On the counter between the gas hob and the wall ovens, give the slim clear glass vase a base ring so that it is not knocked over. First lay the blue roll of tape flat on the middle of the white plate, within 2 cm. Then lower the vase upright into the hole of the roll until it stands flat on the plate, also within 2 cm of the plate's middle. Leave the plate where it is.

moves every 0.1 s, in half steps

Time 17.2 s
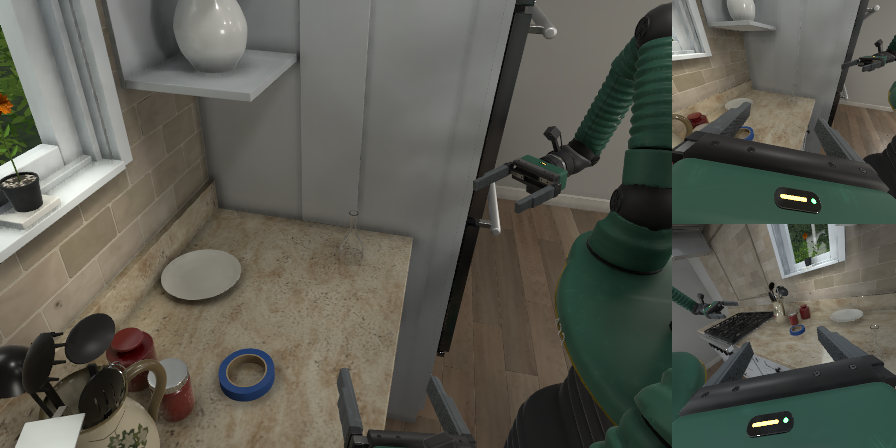C534 R586624465414517452452508588110e647539470 L518624347487521597597522508110e573549298

R503498499 L503498499
B505501501
B516503504
B530506508
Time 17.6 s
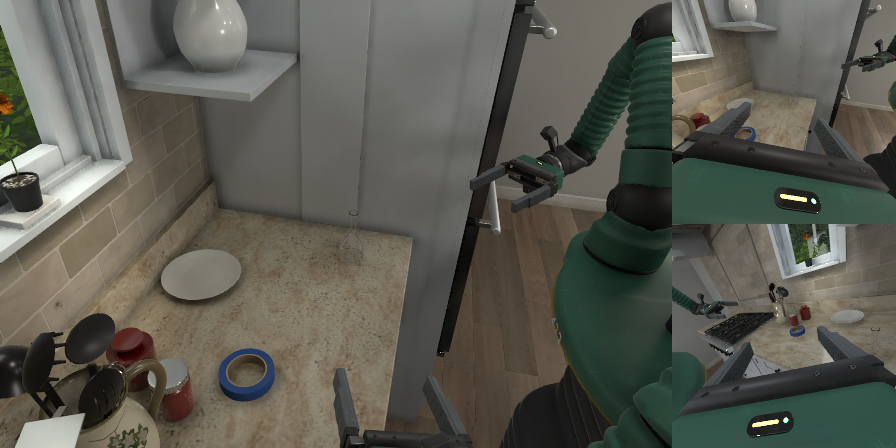C534 R584624465414517451452508587110e643539470 L516623346486521597597522509110e570549298

B543509511
B551511514
B554512514
B551511513
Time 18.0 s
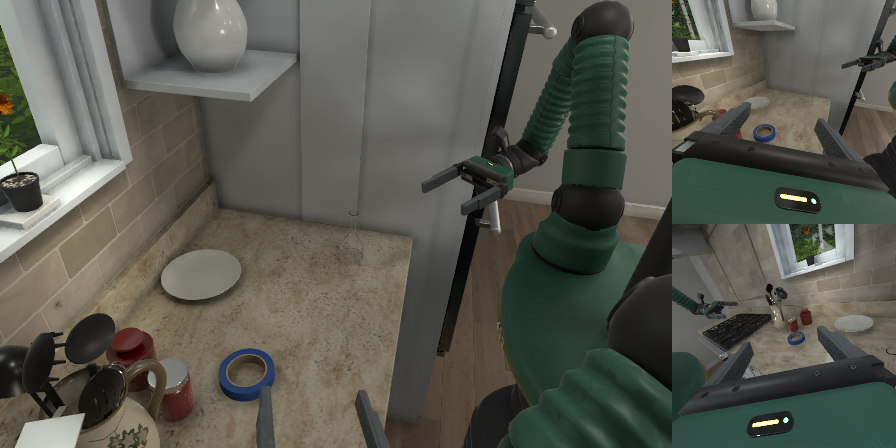C534 R553624461417518448448508585110e618539469 L491624340482521596597521513110e551549294

B543509512
B530506508
B515503504
hold
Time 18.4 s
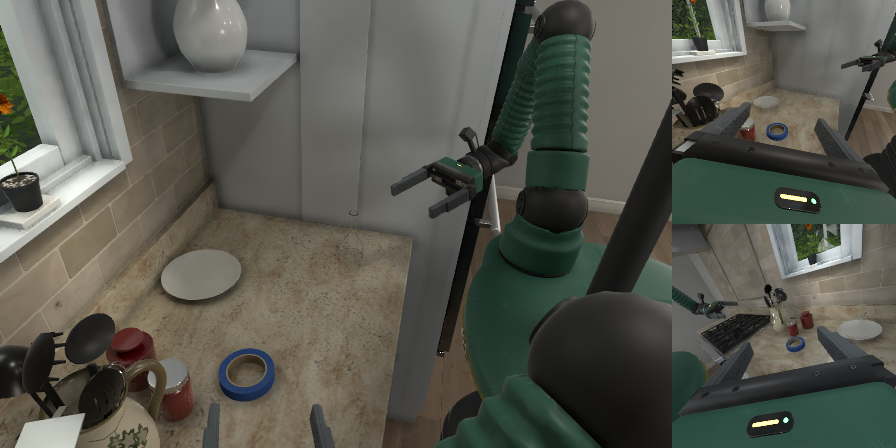C534 R540624458418518446446508584110e601539468 L480624335481520596597521515110e540549291

hold
hold
hold
hold
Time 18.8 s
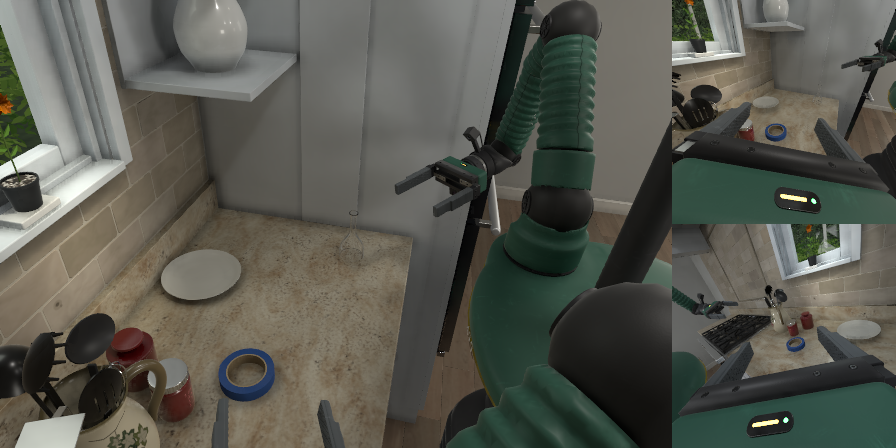C534 R542624459418517446446508584110e601539468 L482624336480521596596522515110e540549292

hold
hold
hold
hold
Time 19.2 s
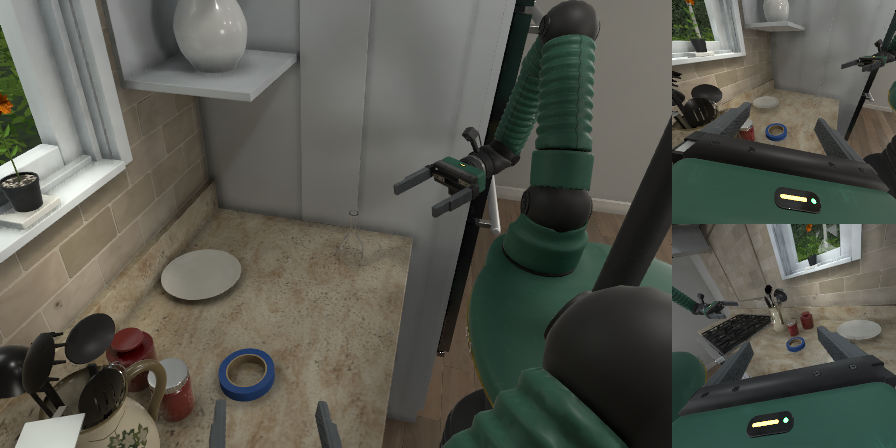C534 R542624459418517446446508584110e601539468 L481624336480521596597521515110e540549291

hold
R478512499
R453526497
R432538491
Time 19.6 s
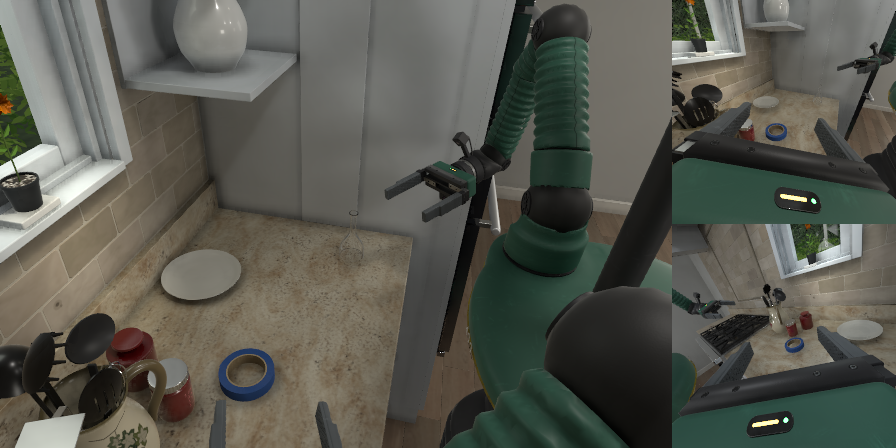C534 R537627459418517446446508584110e600541471 L481624336480521596597521515110e540549291

R416546486
R409548479504502495500
R408548472507504490500
R408548465509508484500
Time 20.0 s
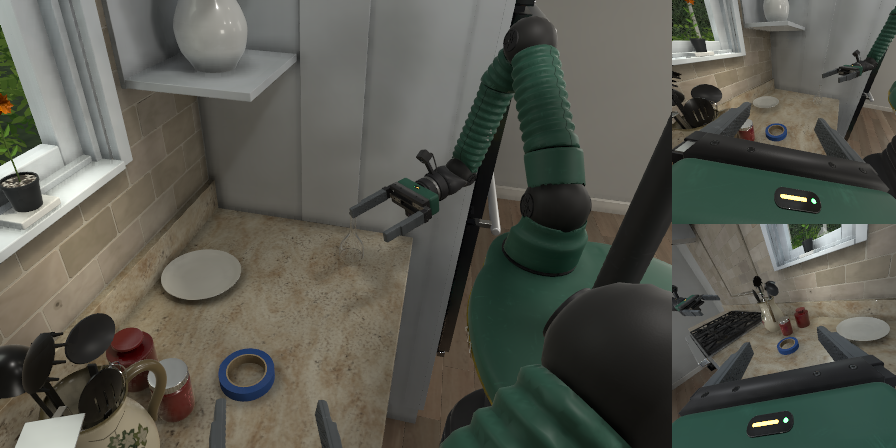C534 R518637455418520446447508584110e590548478 L481624336480521596597521515110e540549291

R408548461513510480460
R410546457517510477460
R411546454516510474460
R414548453517512472460
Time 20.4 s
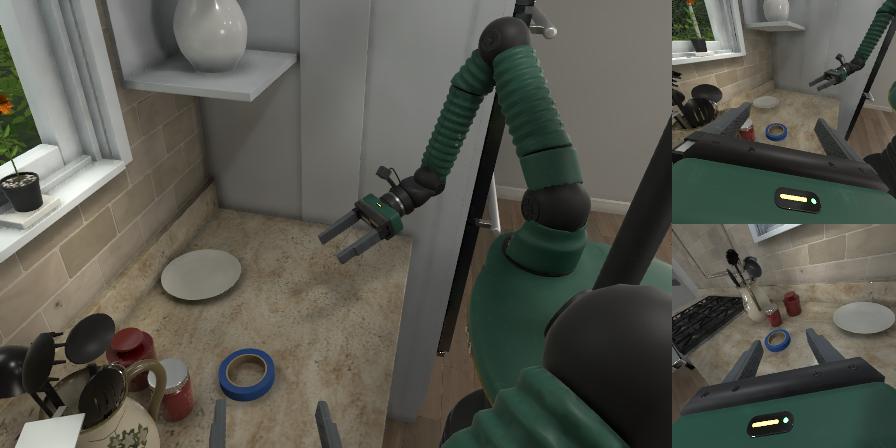C534 R496649445420540455454508588067e577548475 L481624336480521596596521515110e540549291

R417548452519512471473
R420548449519512471500
R423550448518512471500
R425552447517510472500
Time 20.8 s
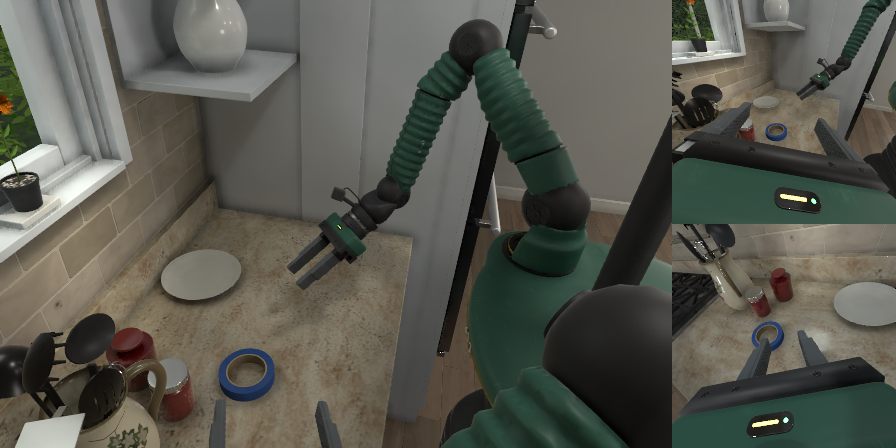C534 R478660435428560466462505592048e562548466 L481624336480521596596521515110e540549292

R426554445519510473500
R429556444518510475500
R435558445514510478500
R444556449513508482500e423528398
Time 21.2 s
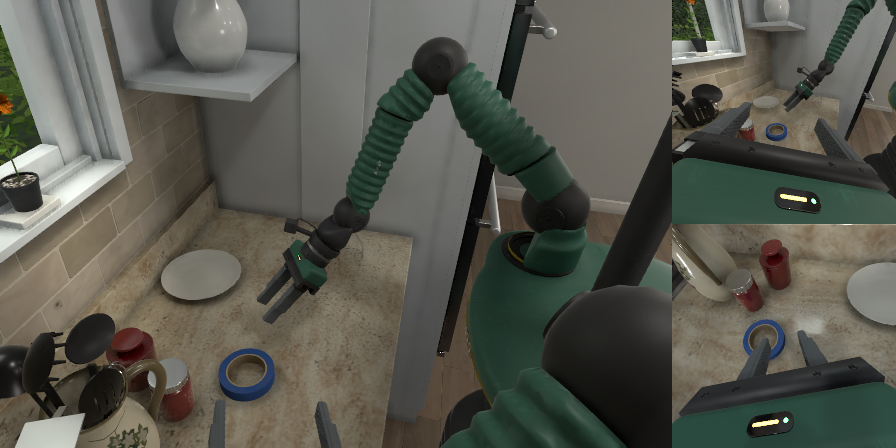C534 R463673423437575477468502595048e544552451 L481624336480521596596521515110e540549292

R452548455510506487500e437530401
R465536467e456528423
R479524479e469524447
R491510491
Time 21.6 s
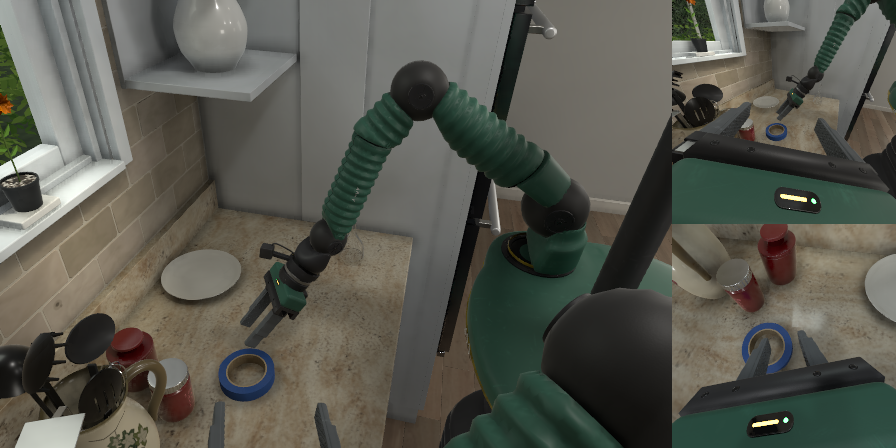C534 R457681416440578480469500595048e534558436 L481624335480520596597521515110e540549292

R498500499
hold
hold
hold
R502498501
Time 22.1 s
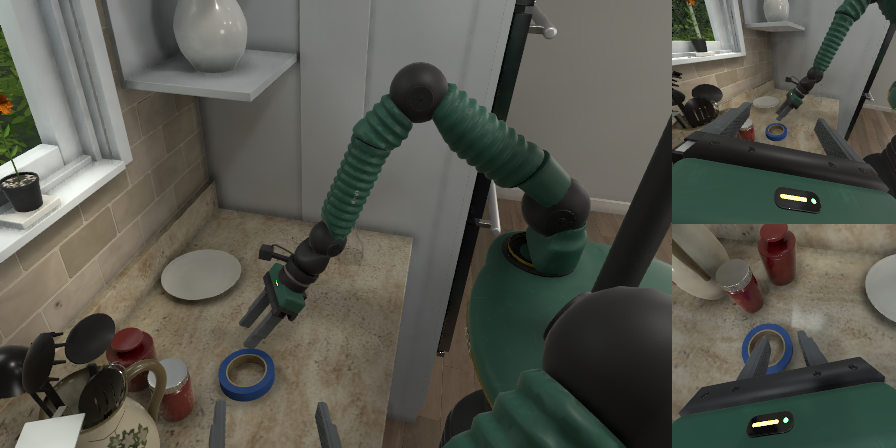C534 R456681416440578481469500595048e533558434 L481624336480521596597521515110e540549291

hold
R503496503
hold
hold
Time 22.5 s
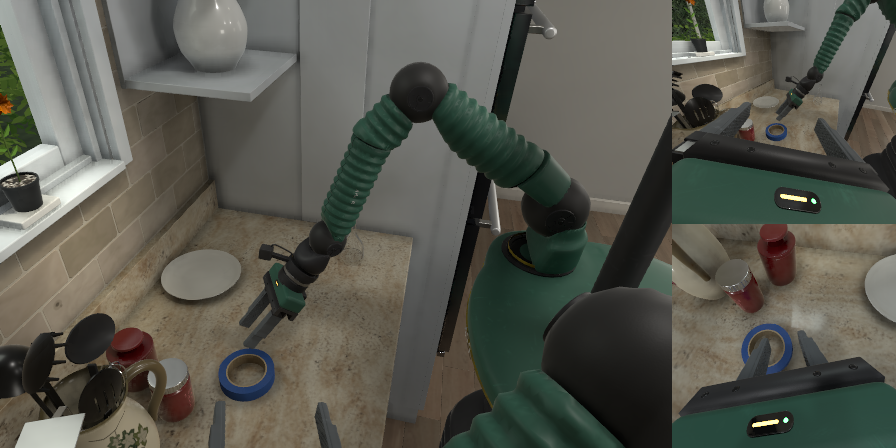C534 R456681416440578481469500595048e533558434 L481624335480521596597521515110e540549291

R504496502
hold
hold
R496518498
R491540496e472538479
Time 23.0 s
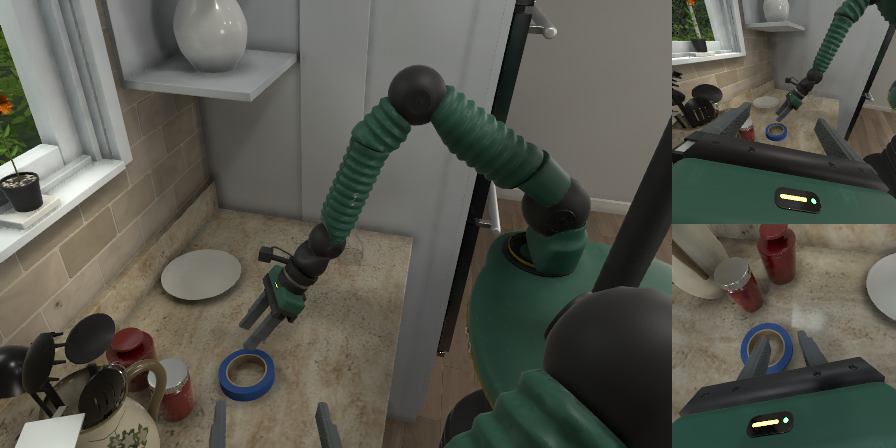C534 R456684416440578481469500595048e532559434 L481624336480521596596521515110e540549291

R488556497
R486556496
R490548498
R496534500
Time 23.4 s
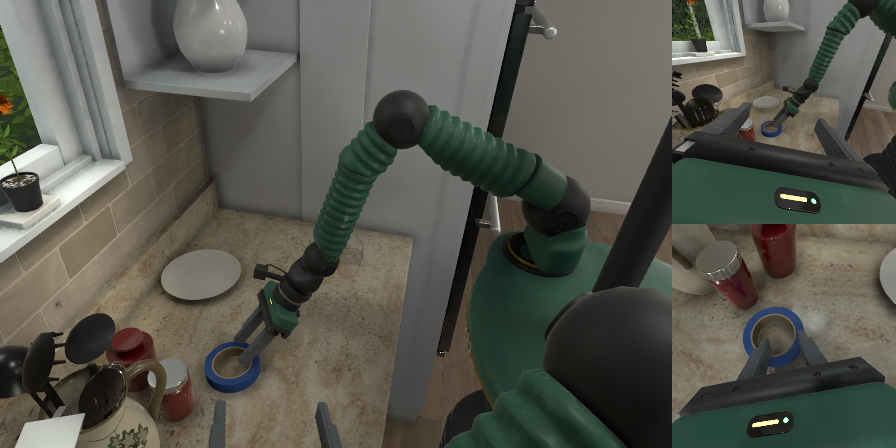C534 R453692415439577481469499595047e527568430 L481624335480521596597521515110e540549291

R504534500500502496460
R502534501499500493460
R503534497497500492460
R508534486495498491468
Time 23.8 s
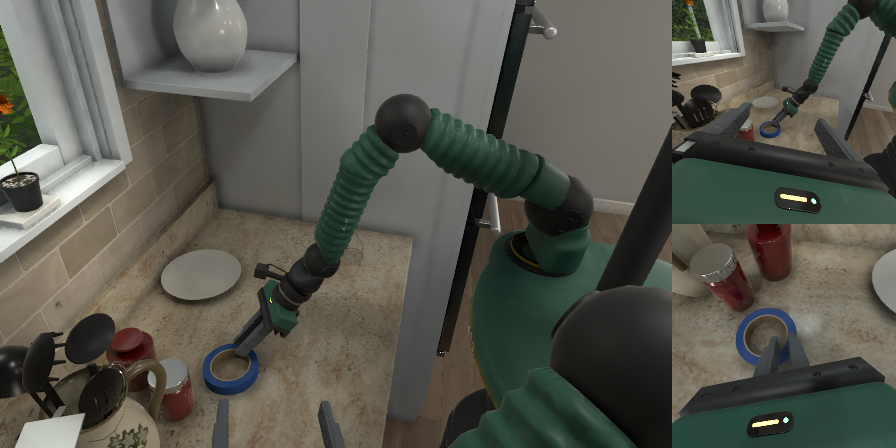C534 R451692417437576483471497596012e526569428 L482623336480521596596522515110e539549291

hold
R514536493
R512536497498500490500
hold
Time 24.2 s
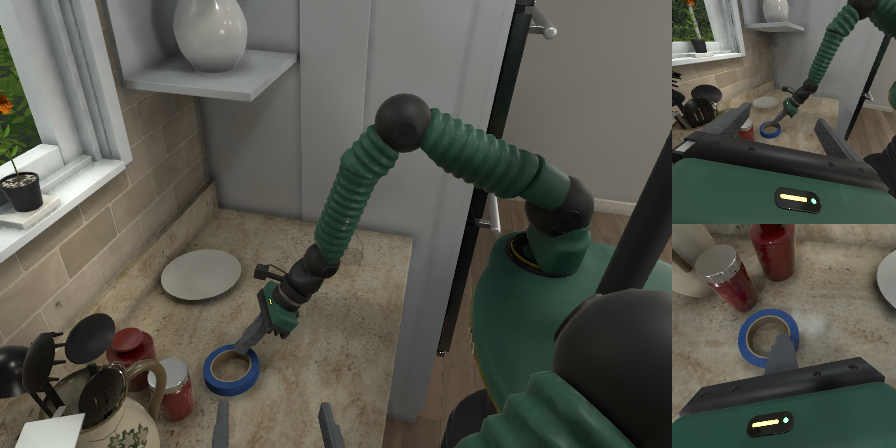C534 R452692416437575481470498595000e526570429 L482623335480520596596522515110e539549291

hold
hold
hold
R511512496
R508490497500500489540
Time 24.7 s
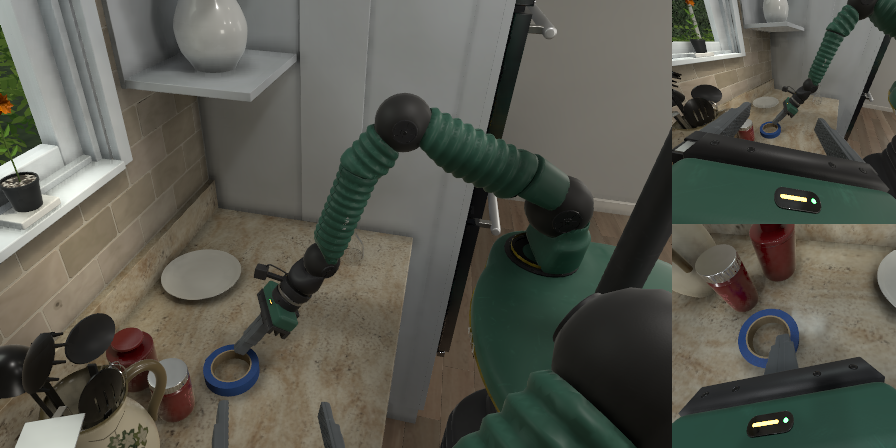C534 R452692415438576481470499595000e526569430 L482624335480520596596522515110e539549291

R498476504499500488540
R491466511499502488540e513480525
R489472519499502493531e508490526
R487480518e504500526
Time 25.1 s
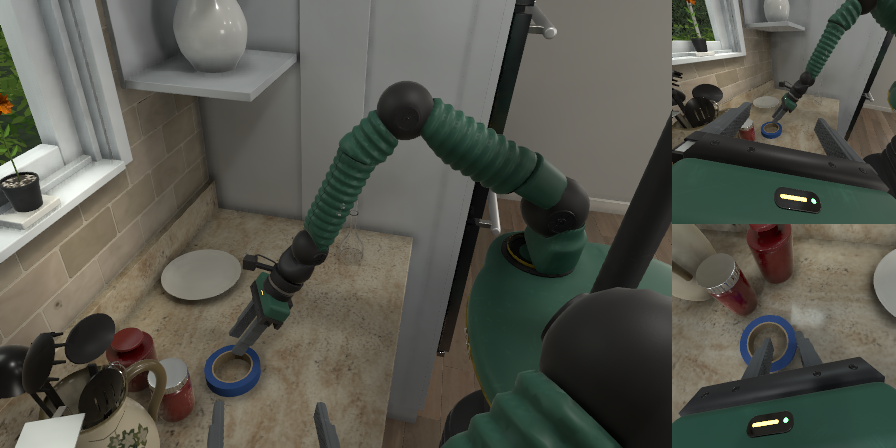C534 R450688417443580482471501596046e529565433 L481624335480520596597521515110e540549291

R492490512e502504521
Re500504511
R502498501500500500500
hold
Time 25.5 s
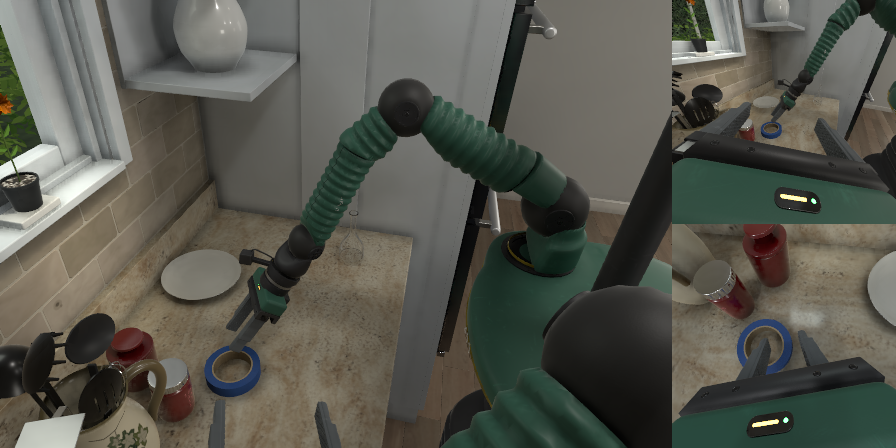C534 R449687418444580482471502596048e529565436 L481624336480521596597521515110e540549292

hold
hold
R492520499500498504500
R482542496500498509500
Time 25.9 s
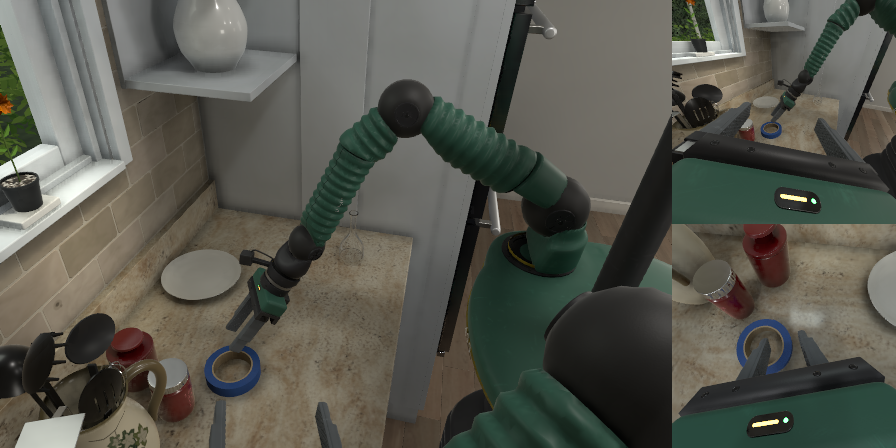C534 R448688418443580481470501596048e528567435 L481624336480521596596521515110e540549292

R483548494501498507500
R490540498500498504500
R496522500
R501506503
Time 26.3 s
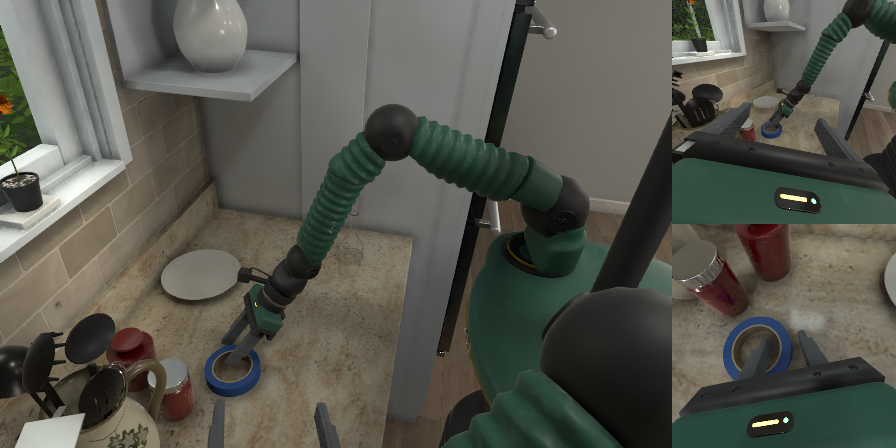C534 R445697417441578481469500595048e524575432 L481624335480521596597521515110e540549292

hold
R504496502500500500460
R502496501500500500460
R502498501500500500460
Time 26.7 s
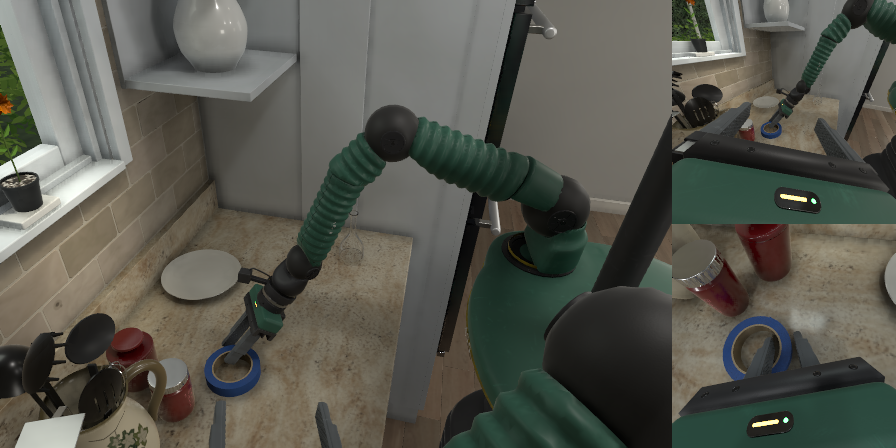C534 R445697417440578481469500595035e524575432 L481624336480521596597521515110e540549292

R502498501500500500473
hold
hold
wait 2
R498478514
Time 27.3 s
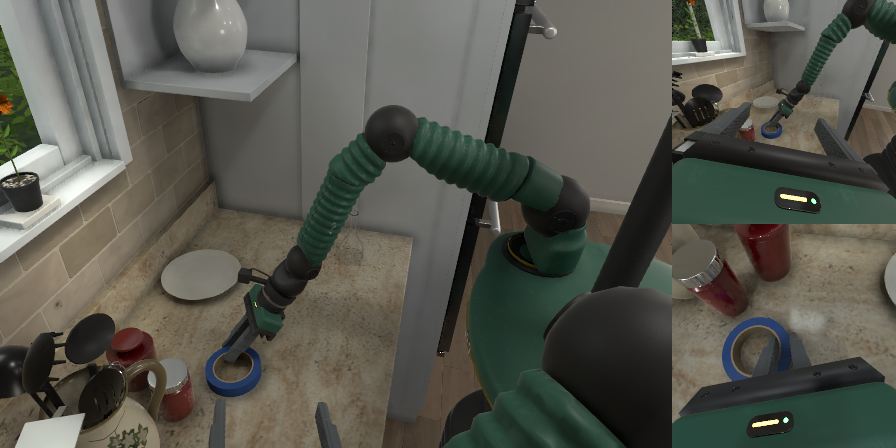C534 R445697417440578481469500595020e524575432 L481624336480521596597521515110e540549291

R492460532500504500500
R480454563500512500500
R471460590497522501500
R464468609497530501500
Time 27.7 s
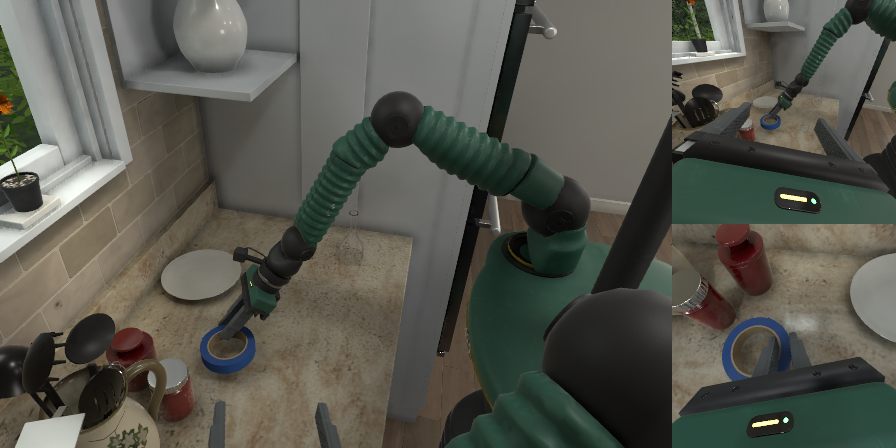C534 R442690426440578485475499597020e527571440 L481624335480520596597521515110e540549291

R463476613499534502500
R463484613500538500500
R464488609500538500500
R465490612500538500500
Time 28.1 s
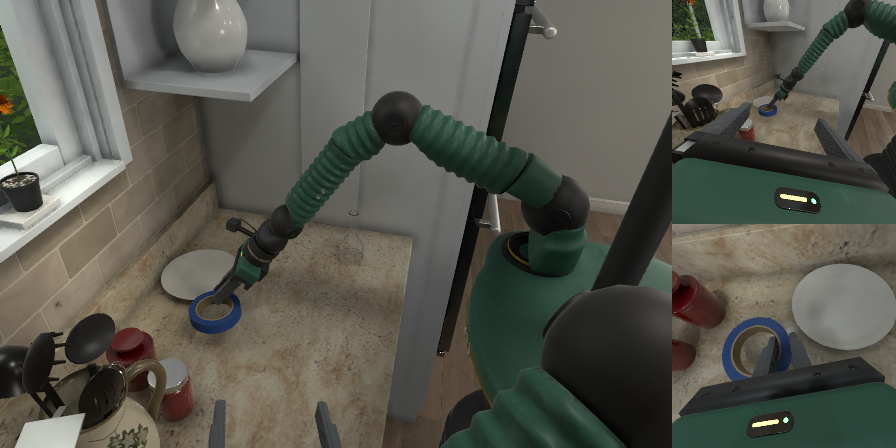C534 R433686452438578501503501600020e527574446 L481624336480521596597521515110e540549292

R465494612502538501500
R464498613501538503500
R466504610501534503500
R468508602501526503500
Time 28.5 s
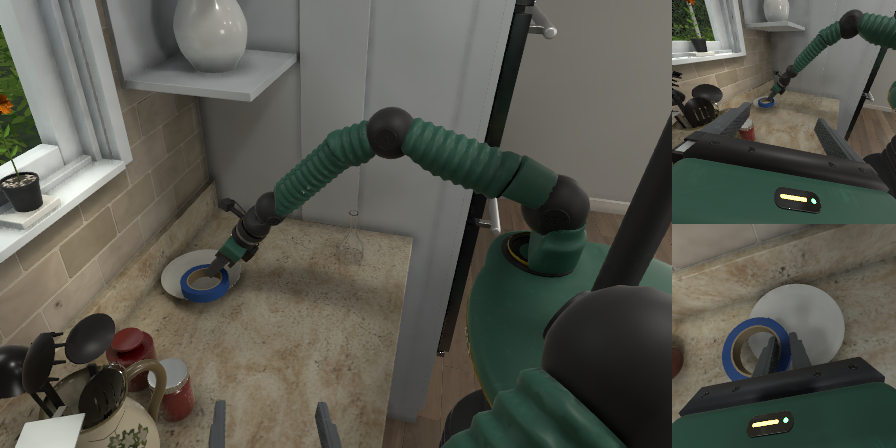C534 R425687476440578518529501596020e526584450 L481624336480521596597521515110e540549292

R471512588502516501500
R479514567499508502500
R486514546
R494506524
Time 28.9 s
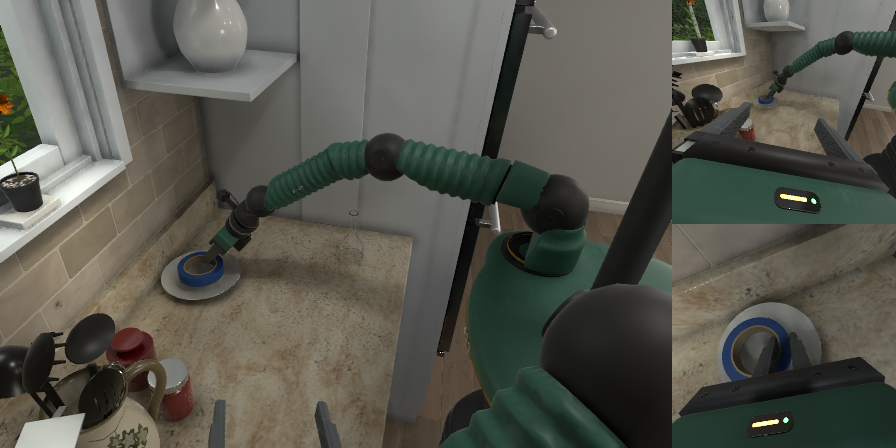C534 R420690490442578522537501593020e527599458 L481624336480521596597521515110e540549291

R500500504
R503496497502500501500
hold
hold
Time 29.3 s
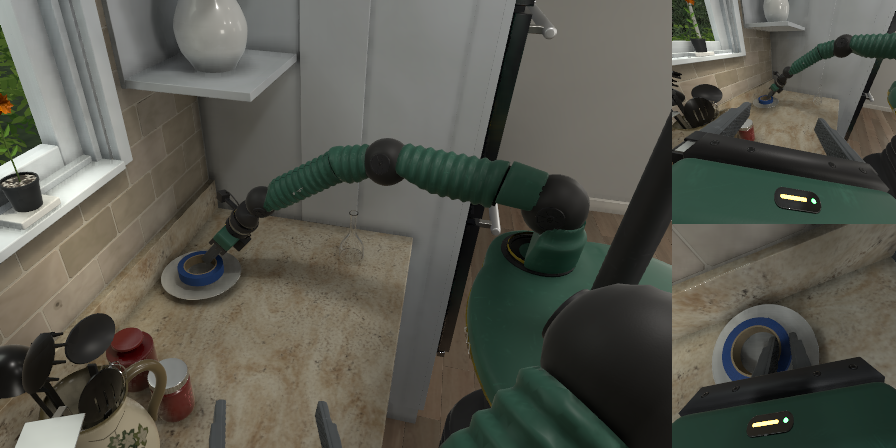C534 R419691492442578523537500593020e527601458 L481624336480521596597521515110e540549292

hold
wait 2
R503494497
hold
R503494497
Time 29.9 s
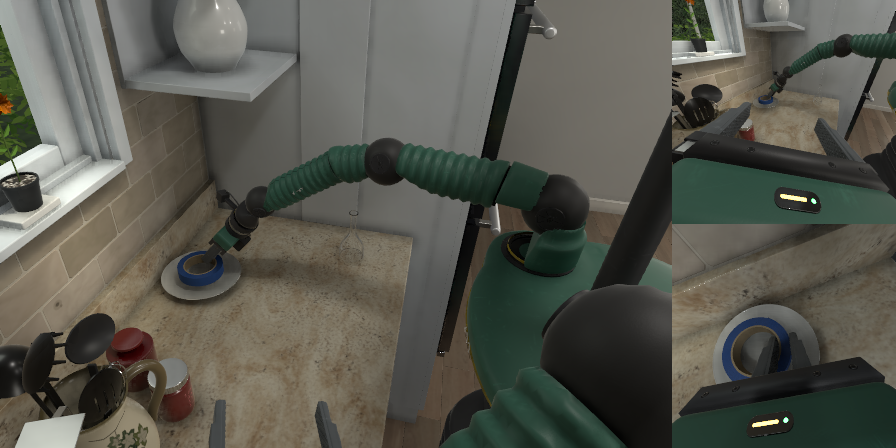C534 R419691492442578523537500593020e526600457 L481624336480521596597521515110e540549291

hold
hold
hold
R504500502
R503504503
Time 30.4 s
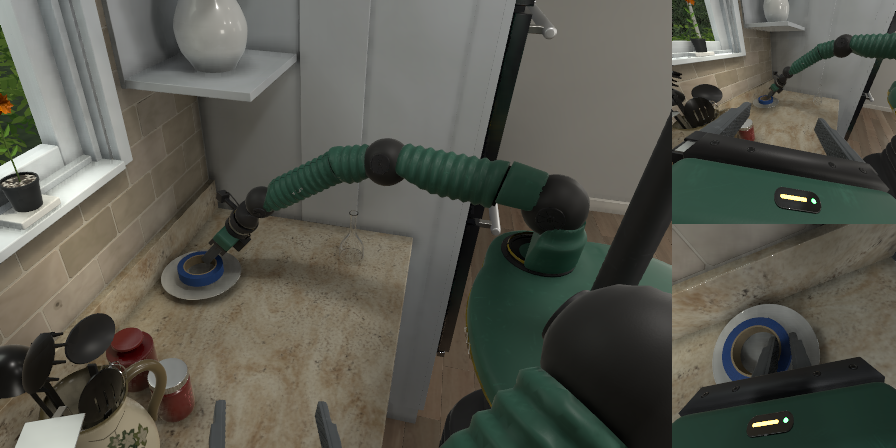C534 R419691492442578523537500593020e526601457 L481624336480521596597521515110e540549292

R503506503
R502506501
R503506499
R503506497
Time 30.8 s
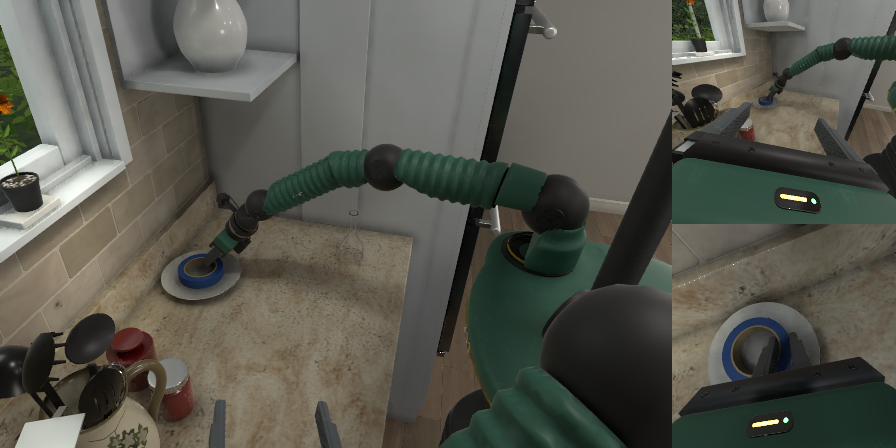C534 R419693492442578523537500593020e526604457 L481624336480521596597521515110e540549292

R504504500
R504504500
R503504499
R503506497
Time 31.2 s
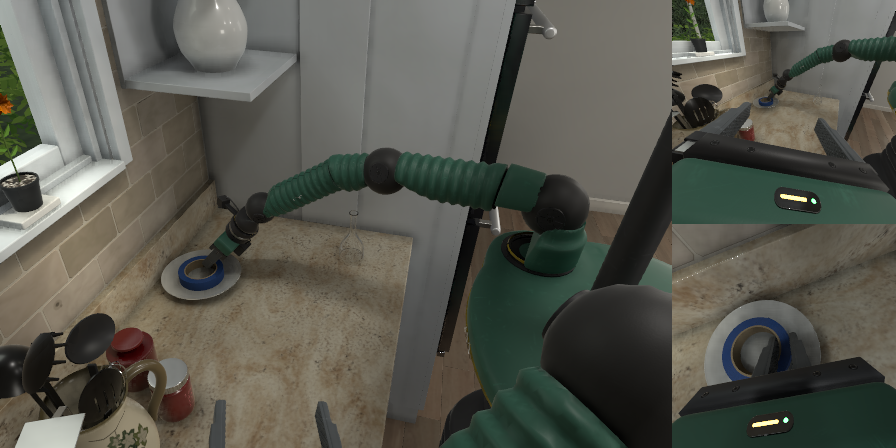C534 R419695492442578523537500593020e526606457 L481624336480521596597521515110e540549292

R503506497
R504496500
hold
R503496499
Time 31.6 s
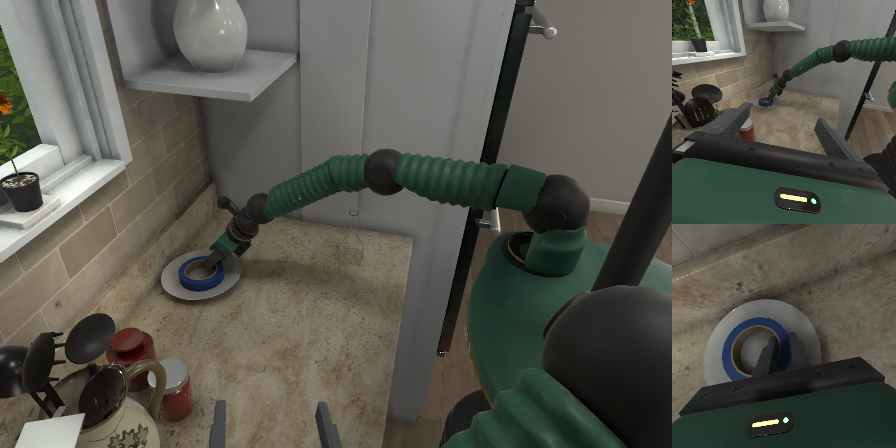C534 R419695492442578523537500593020e526606457 L481624336480521596597521515110e540549291

hold
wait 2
R503496499500500500514
R503496499500500500510
hold
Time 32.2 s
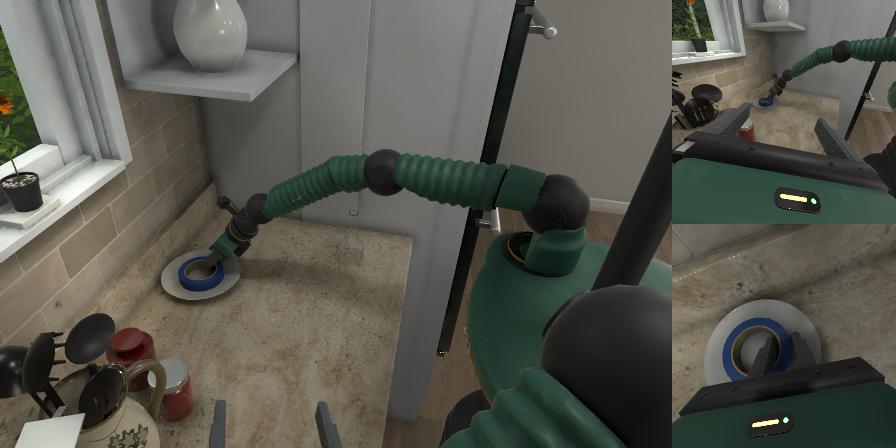C534 R419695492442578523537500593029e526606457 L481624336480521596597521515110e540549291

R504496500
R504494500
R507476499
R512450497
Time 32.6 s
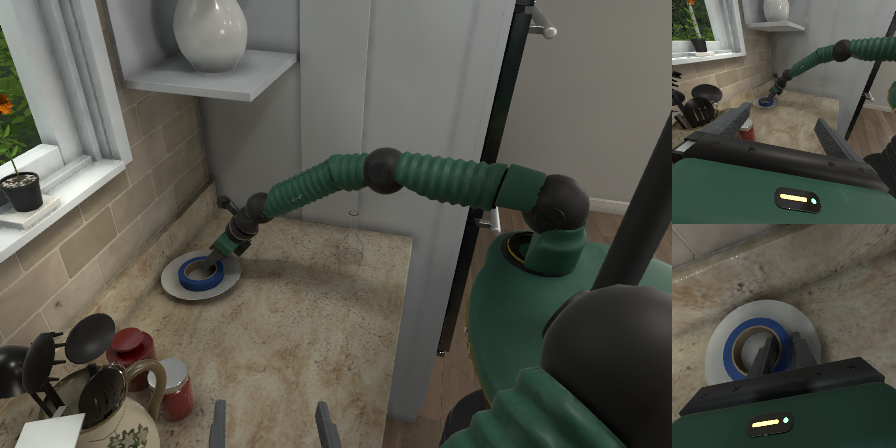C534 R419694492442578523537500593030e526604457 L481624336480521596597521515110e540549291

R528428497
R549416498
R574418502498504499500
R589428507499510497525
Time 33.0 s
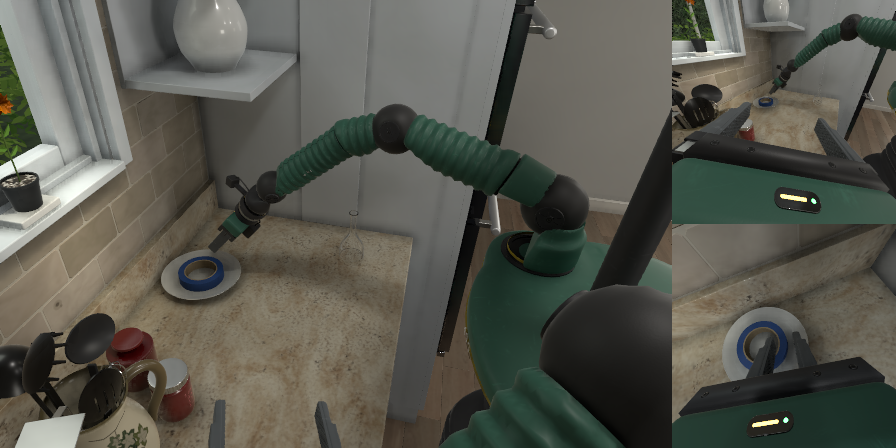C534 R428678492441577523538500593030e530580458 L481624336481521596597521515110e540549291

R599440509499512497500
R603448511499514497500
R605456510497516497500
R607460511497518497500
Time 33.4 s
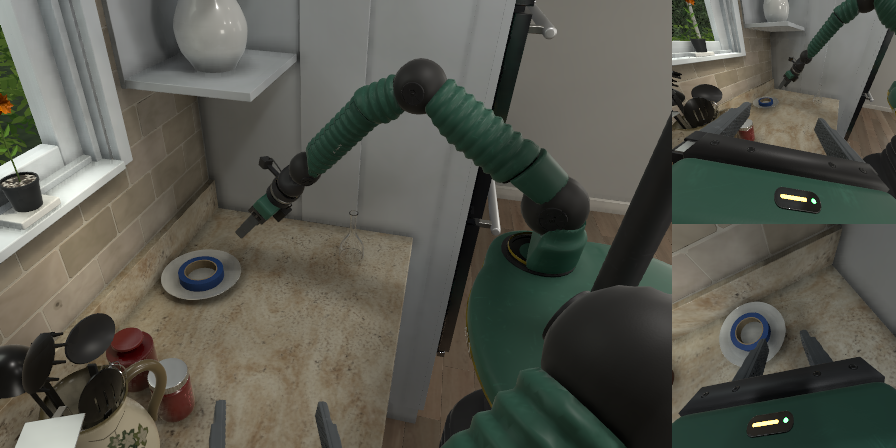C534 R449667494444578528546501589055e538559450 L481624336481520596597521515110e540549291

R611464512500520496500
R611468512500520496500
R611472512499518497500
R612474513499518497500
